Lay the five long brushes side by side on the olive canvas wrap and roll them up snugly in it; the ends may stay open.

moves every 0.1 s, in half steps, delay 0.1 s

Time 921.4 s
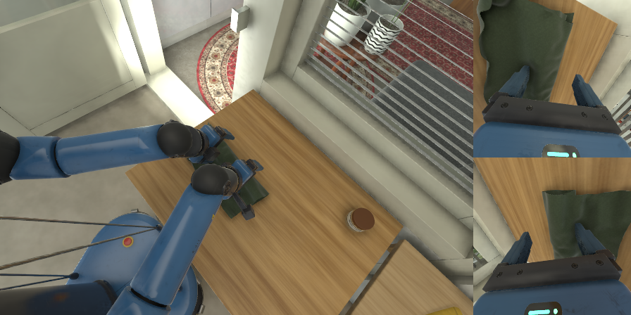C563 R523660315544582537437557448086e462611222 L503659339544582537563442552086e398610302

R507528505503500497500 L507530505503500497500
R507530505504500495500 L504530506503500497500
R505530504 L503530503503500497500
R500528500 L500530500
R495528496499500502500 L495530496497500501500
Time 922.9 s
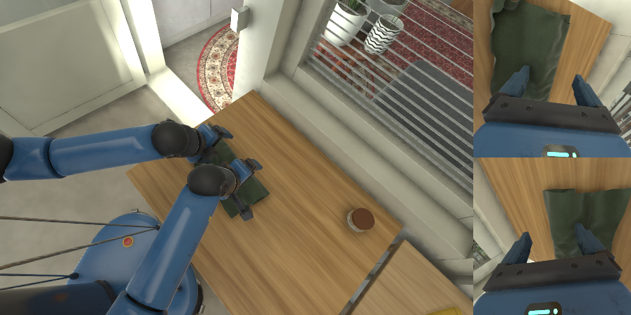C563 R521657313544582537437558448086e461611220 L501657338545581537563441552086e396611301

R502552501 L502554501
R508548507 L508548507
R511544511 L511544511
R511542511 L512542509
R510540508 L508542507
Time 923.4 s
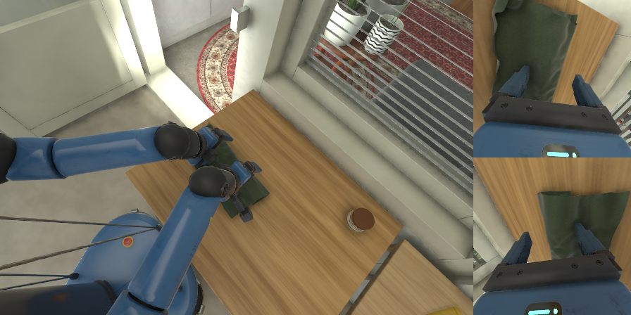C563 R522660313544582536437557447086e461611221 L502660338544582537563442552086e398610301

R508540507 L507542509
R510540508 L509540510
R510538508 L510540508
R508536507 L508538507
R507534505503500499500 L506534507501500498500
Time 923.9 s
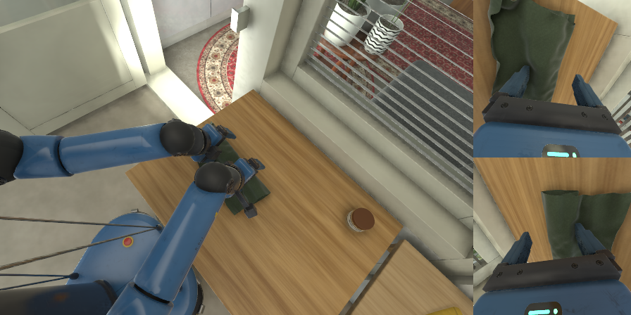C563 R524660316544583536437556447086e463610224 L504660340544582537563443552086e400610302

R507532505503500497500 L507530505503500497500
R505530504502500494500 L507528505503500497500
R504528506504500495500 L507530505503500497500
R505530504503500497500 L507530505504500495500
R506532502 L505530504
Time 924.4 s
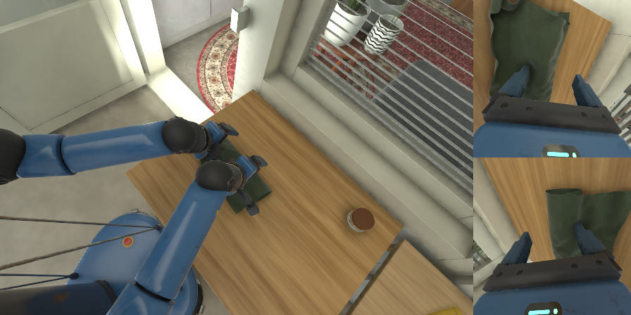C563 R526658317546580538438560449086e463610224 L506658342546580538562440551086e401610302

R500530500 L502530501
R494530498499500502500 L497530497497500501500
R488534491499500504500 L489536489497500503500
R484542487497500503500 L482544485497500503500
R482552486497500503500 L481552484497500503500
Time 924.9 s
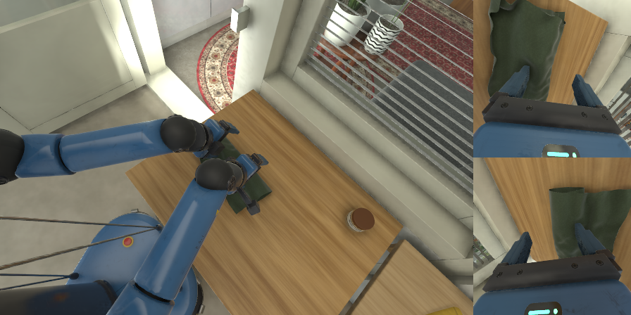C563 R525656317545581538438559449086e462610224 L505656341546580538562440551086e400610302

R485558488497500503500 L483558489499500504500
R494558493 L494558498499500504500
R501552503 L503554503
R508548507 L508548507
R510546508 L512544509
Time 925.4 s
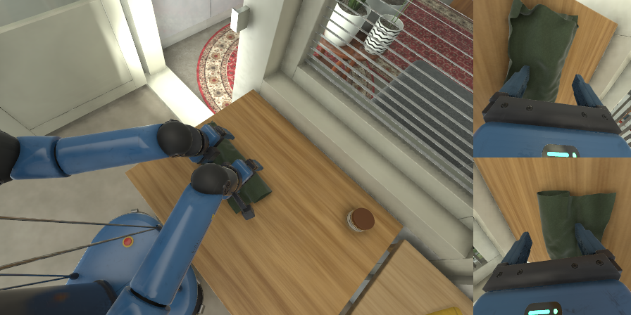C563 R523660315544582536437557447086e462611222 L503660339544582537563443552086e399610302

R512542509 L512542509
R512540509 L510542508
R512540509 L512542509
R510540506 L512540509
R509538506 L510538508
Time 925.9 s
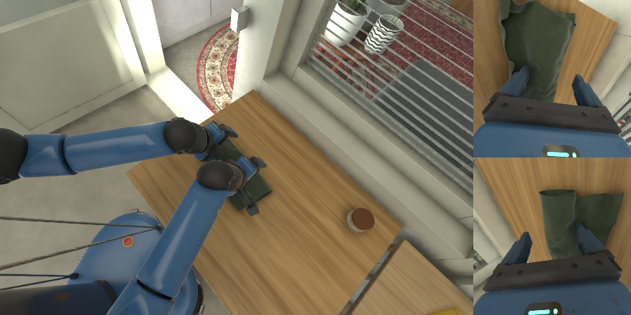C563 R526661317544582536437557447086e463610225 L505660341544582536563443552086e402610303

R508534507 L509536506
R508532507503500499500 L507532505501500496500
R507532505503500497500 L504530506504500495500
R505530504503500497500 L504530506
R505530504503500497500 L505530504503500497500
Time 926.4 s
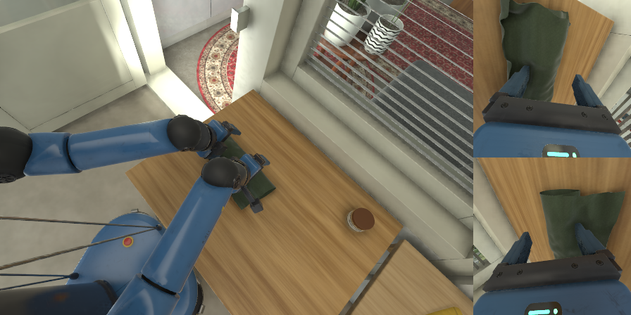C563 R528659319544582537437558448086e464610227 L507659343545581537562441552086e404610303

R505530504501500496500 L505530504504500495500
R503530503501500496500 L503530503
R499530502 L500530500500500500500
R494530498499500502500 L497532497497500501500
R488536491497500503500 L491536490497500503500
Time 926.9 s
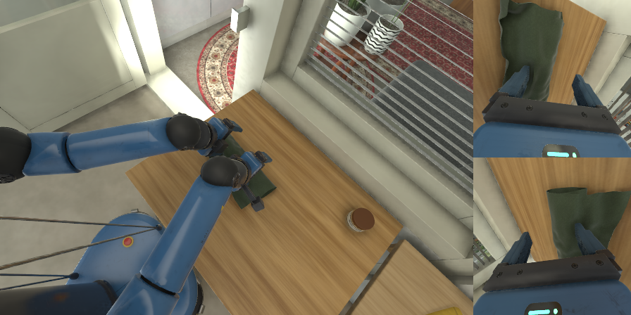C563 R529657319547580539439561449086e464610227 L508656344547579539561439550086e403610303

R485542488497500503500 L485542488
R488544491 L488544491499500502500
hold
hold
hold
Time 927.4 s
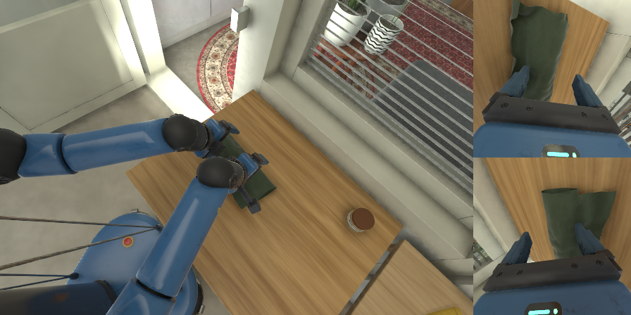C563 R526657318545581537438558448086e463610225 L506656342545581538562441551086e402610303

R503528488500496511500 L490528509490504503500
R504514474499494519500 L481516516481508505500
R505510470500492522500 L476510518479508505500
R507514472500490522500 L476510518480508503500
R512526475502490522500 L476524523478510502500
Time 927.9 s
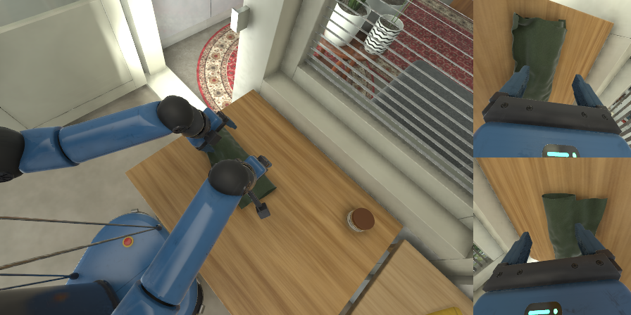C563 R527652313534586539434551445086e464610224 L503652345545585527566448555086e401610304

R518536477505490526500 L476538527474510501500
R520542478504490527500 L478542528472510500500
R521544478504492527500 L478542530471510502500
R520544478506492528500 L478542530471508502500
R518542477506492528500 L478540528470508499500
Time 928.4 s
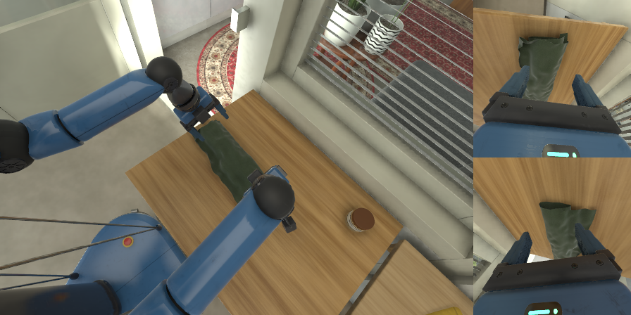C563 R531651307509589544428536441086e468610226 L496650352545589501572463559086e403609308

R518542477506492528500 L476540527470508499500
R520544478506494528500 L476542527472506500500
R516550481506494528500 L480550524472504500500
R513556484507496526500 L485558522473504498500
R510560485507496526500 L486562518473504498500
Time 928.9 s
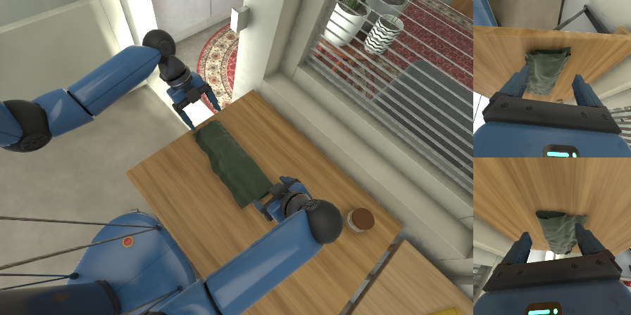C563 R536653301482585550425520437086e479608229 L490651360545585473575480562086e408607318

R510562487507496526500 L483560515473504498500
R510560487508498524500 L483560515475502497500
R512560485508498524500 L485560518475502497500
R512558485508498524500 L485560518473502498500
R510556487508500524500 L486558518475500499500
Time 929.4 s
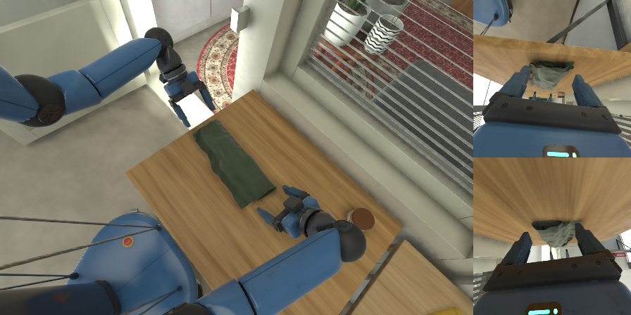C563 R539659297460574555423506436086e491604232 L486657365546574451577493563086e413603330

R506550491 L491552512486500499500
R503542497500500504500
hold
hold
R488534502490500492491 L503532488510500508491
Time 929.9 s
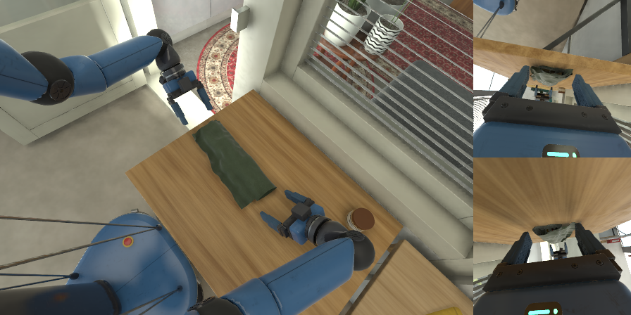C563 R541661295452566557423500436086e499600233 L484660367547567443577500563086e416599338

R478528506482500485482 L504526478518500515482
R474524507479500483500 L502524473521500517500
R474522505479500483473 L501524475521500517473
R474522507479500481500 L503524475521500517500
R473524509479500481490 L506524474521500517474
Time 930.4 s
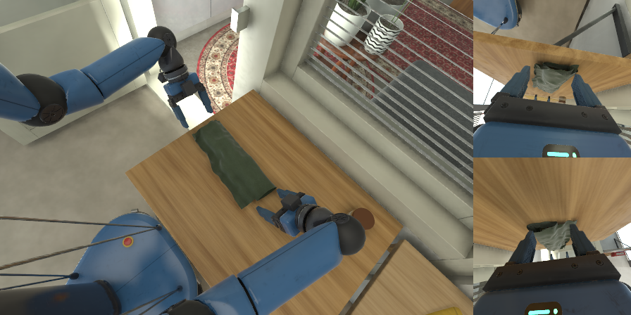C563 R536658296461580546423499436060e488604232 L485656362538580454577500563076e413604328

R476524508479500483500 L504524474519500516500
R476526508479500483487 L504526474519500516487
R473536509481500484500 L505538472521500519500
R472548511481500484487 L507548471521500519488
R474554511479500483500 L507550471521500517500
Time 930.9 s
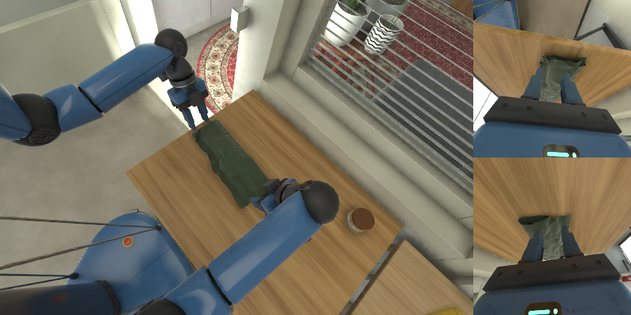C563 R529654299476593529423500436037e479607233 L486653355524593472577500564037e412606319

R475552514479498483488 L507550472521500517487
R473550513479498483500 L508552473521500517500
R471552512479500483487 L509554471519500516488
R471552512479500483500 L507552471519500516500
R474552511481500484500 L507552472519500516500
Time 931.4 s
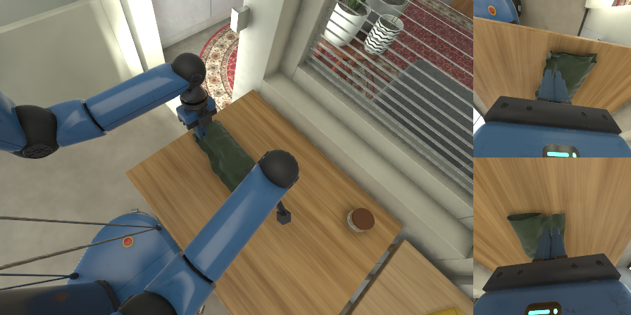C563 R521657302492599509423499436000e475607236 L489657347508599491577500564000e414607313

R482560508488500491500 L505560481513500511500
R490566503 L502566490
R496558500 L501556496
hold
hold
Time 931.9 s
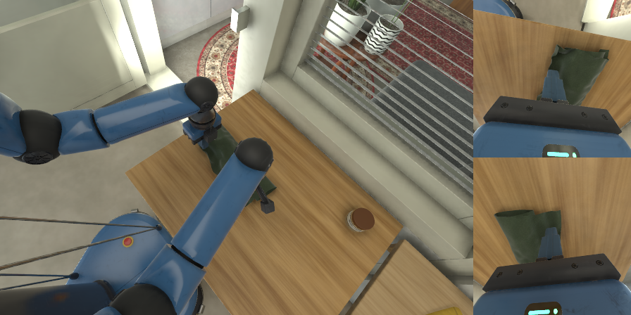C563 R517662304499600499423499436000e473607238 L490662342499600501577500564000e416606311

hold
R500548500 L498550499
R499558502 L498560499
R499562502 L496562499
R498558499 L498558499
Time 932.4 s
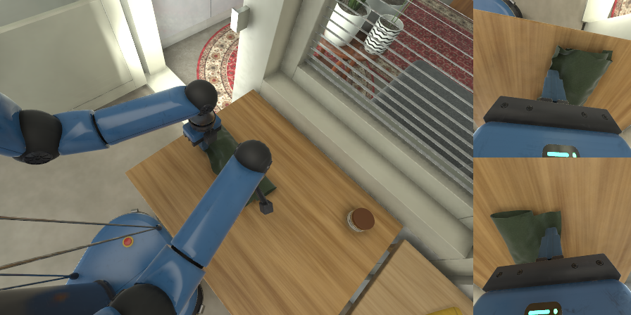C563 R517665304499600500423499436000e473607238 L490665342499600500577500564000e416606311

R496552499 L498552499
R496548499 L498546499
R498544499
hold
hold
L500540500
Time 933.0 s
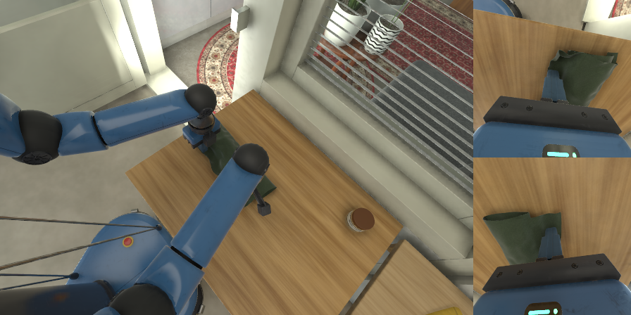C563 R516668304499600500423499436000e473607238 L489667342500600500577500564000e416606311

R500540500
R500542500 L500542500
hold
R498542499 L498542499
R497542497 L494542493
R494542493 L491542490
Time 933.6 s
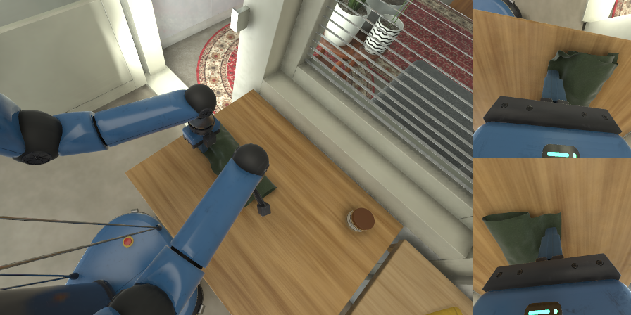C563 R516668304499600500423499436000e473607238 L489667342500600500577500564000e416606311

R491542490 L487544489
R492542488 L485542488
R491542490 L485542488
R493542491 L487542489
R493542491 L488542487
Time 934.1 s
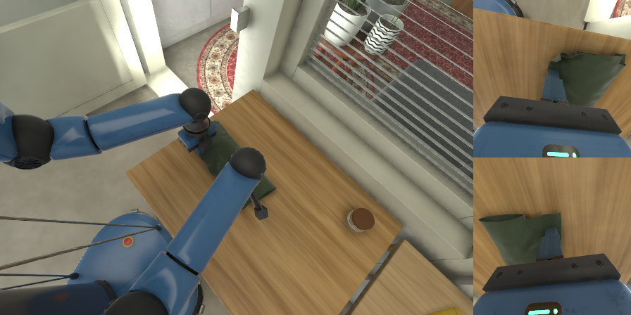C563 R514668302499600500423499436000e471608236 L486667339500600501577500564000e413608309

R493542491 L488542487
R491542490 L487542489
R491542490 L485542488
R491542490 L486542486
R491542490 L488542487
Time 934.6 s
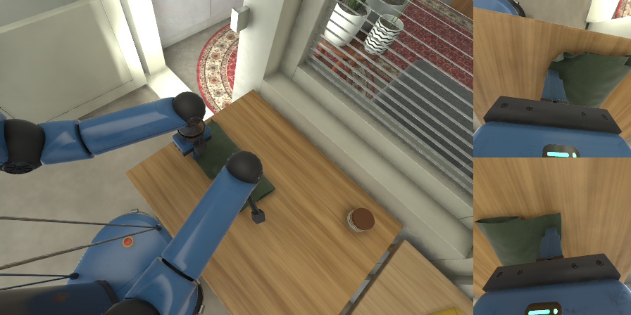C563 R513668299499600500423499436000e470609233 L483667336500600501577500564000e409609307

R493542491 L487542489
R493542491 L487542489
hold
L497542497
R499542497
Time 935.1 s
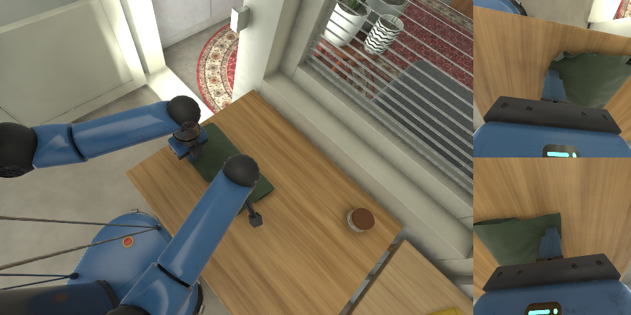C563 R511668298499600500423499436000e468609231 L481667333500600501577500564000e406609306

hold
hold
R499536497 L500534500
R499530497501502498516 L500526500498500499516
R500530500 L503526503
R497534501500500500522 L504534506500500500522
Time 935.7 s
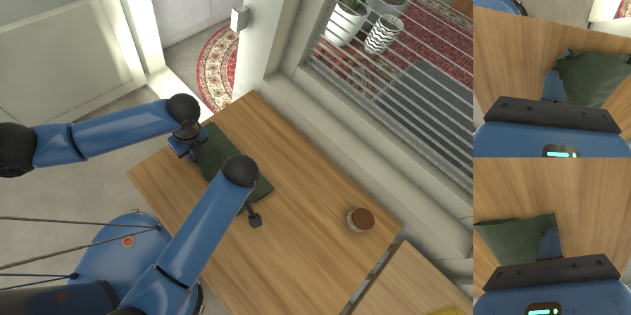C563 R511667297500600500423500437000e468609231 L481666334500600500577500564000e405609306

L503540508
R499542502 L502544505
R499546502 L501546503
R500548500 L502546501
hold
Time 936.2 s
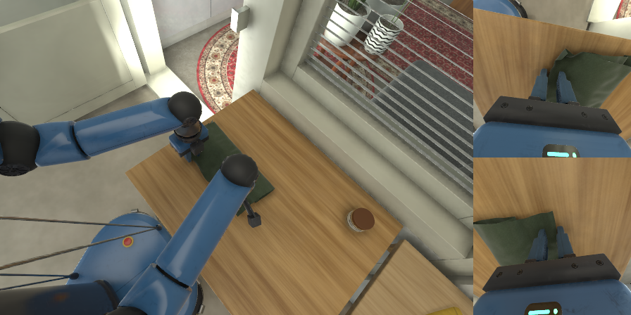C563 R511668298499600500423500437022e468609231 L481666335500600500577500564022e407609306

hold
R500540500
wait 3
R498542499 L498542499
R498544499 L498544499
R500544500 L500544500
L500544500
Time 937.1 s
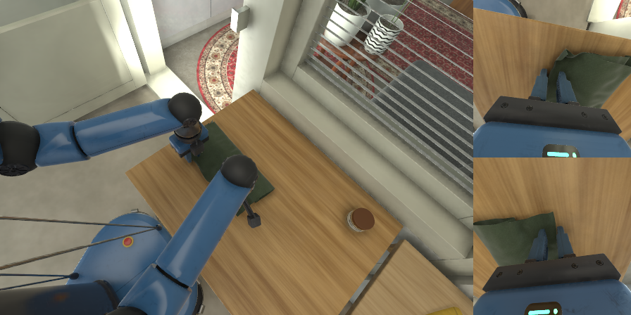C563 R511668298500600500423500437022e468609231 L481667335500600500577500564022e407609306

L500544500
R498546499500500500490 L500544500500500500478
R498544499500500500490
R500544500499500502490
hold
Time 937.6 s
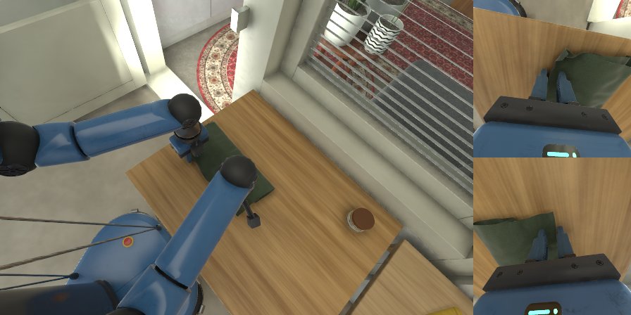C563 R511668298500600500423500437022e468609231 L481668335500600500577500564022e407609306

R498544499498500499491
R499544497498500499494
R499544497499500502494
R499544497499500502494
R499546497500500500495
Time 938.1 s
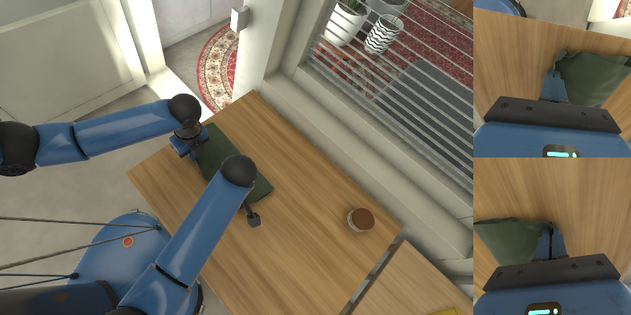C563 R511668298500600500423500437003e468609231 L481668335500600500577500564001e407609306

hold
R499544497
hold
R500544500
hold
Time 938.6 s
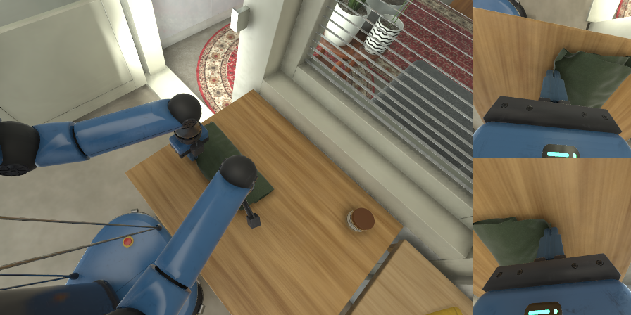C563 R511668298500600500423500437002e468609230 L481668335500600500577500564001e407609306

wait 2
R500534500499500502500 L500532500
R501522503 L502522501
R503510503504500495500 L504512501504500495500
R503504503509500488500 L504504501509500488500
R501500503510500487500 L500500500511500487500
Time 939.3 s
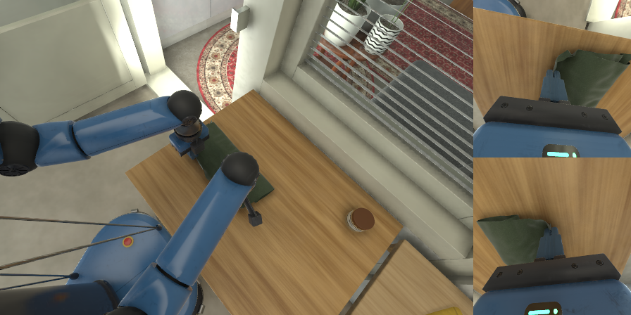C563 R511665298501600501423501437002e467609230 L482664335502600501577498564001e406609306

R503498503512500485500 L499498502512500485500
R506494507512500485500 L506494507512500485500
R511492511512500485500 L513492511511500487500
R518490514512500485500 L519490516511500487500
R522494515510500487500 L521492519512500485500
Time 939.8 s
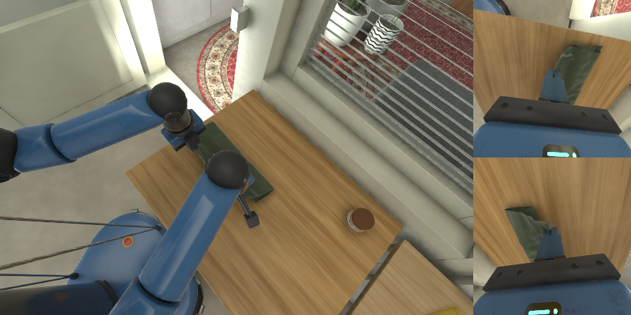C563 R512652300514598512424519438002e464610225 L483652336515598512576481562001e400610303

R524496520510500487500 L525494523512500485500
R527496524512500485500 L529498524512500485500
R533498526509500488500 L533500526509500488500
R538504528506500491500 L535506527507500492500
R541510531504500495500 L540512531504500495500
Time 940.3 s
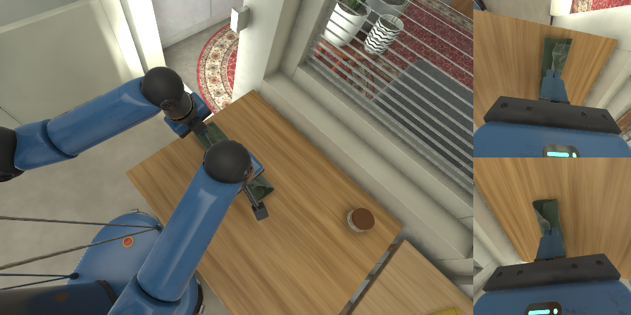C563 R520640305526594521427534440002e465610227 L490639342527594522572465560001e402610304

R543516534 L541516531
R543522534 L541520531
R543528534 L541526533
R543532534 L542532536
R544536535 L542538536
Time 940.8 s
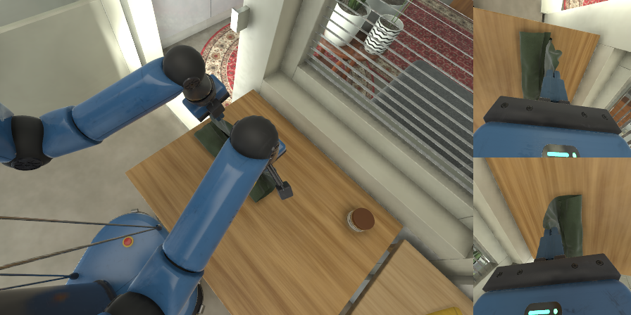C563 R532634314528593523428536441002e473607237 L501634351529593523572463559001e413607309

R544546535 L544548537
R544558537 L546558537
R542568536 L542568536
R537576532 L537574532
R530580527 L530578527
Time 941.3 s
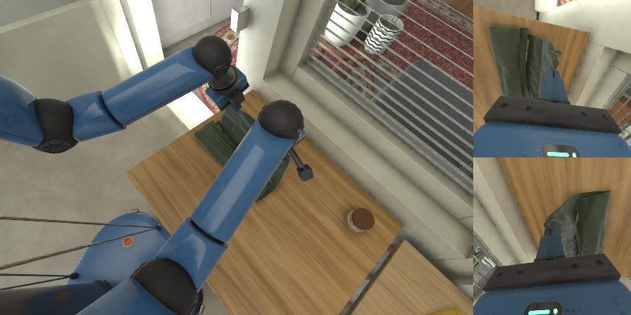C563 R544638324528593523428536441002e481602248 L514637361528593523572463559001e425603316

R524582522 L525580523
R519580518 L521580517
R516576515 L515576510
R510562508 L509560506
hold
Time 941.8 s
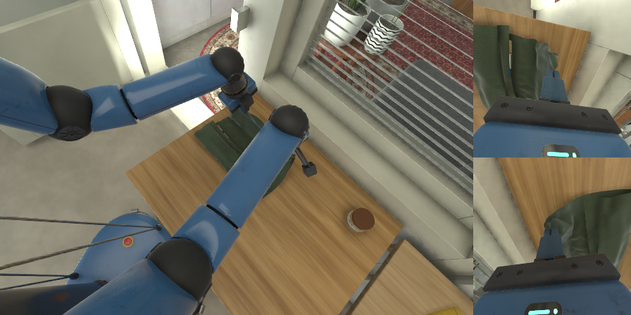C563 R550649330528593523428536441002e486599253 L521648367529593523572463559001e431599319

hold
hold
L498540499
hold
hold
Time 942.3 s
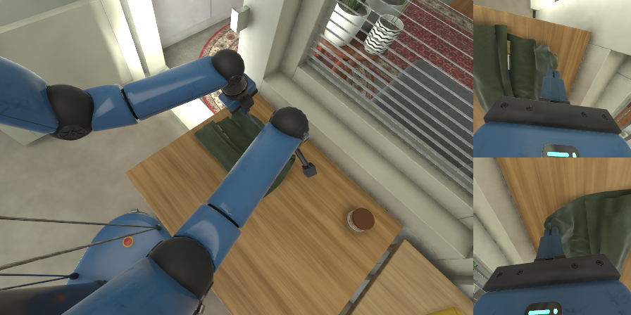C563 R551650331528593523428536441002e486598253 L521649367529593524572463559001e432599320

hold
hold
hold
hold
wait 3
R508522507501500498500 L508522507501500498500
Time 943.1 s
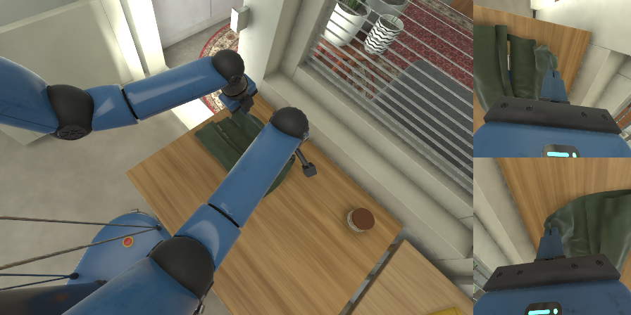C563 R551650331528593523428536441002e486598253 L521649367529593524572463559001e432599320

R511506511503500497500 L513506511503500497500
R498504499 L498500499
R479510483 L481504484
R467510474 L470508473
R465508469 L465510469
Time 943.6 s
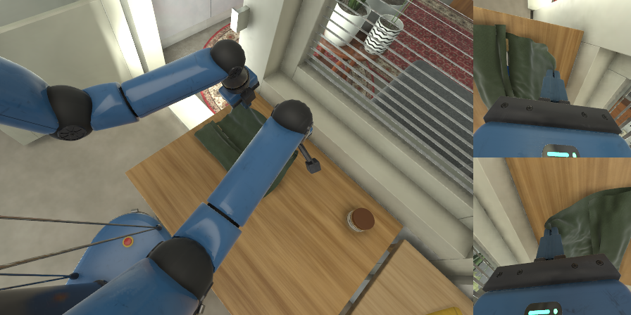C563 R550643330529592524428538441002e485599252 L520641367530592525571461559001e430599319

R463510468 L463512468
R461512468 L461516468
R460516465 L459518467
R460520465 L459518467
R460522469 L461520468
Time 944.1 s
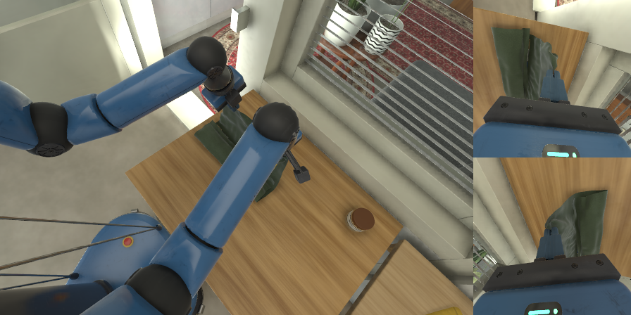C563 R540635322529592525429538441002e478605244 L510634358530592525571461559001e421605313

R465526473 L467526470
R481532484 L481534482
hold
hold
hold
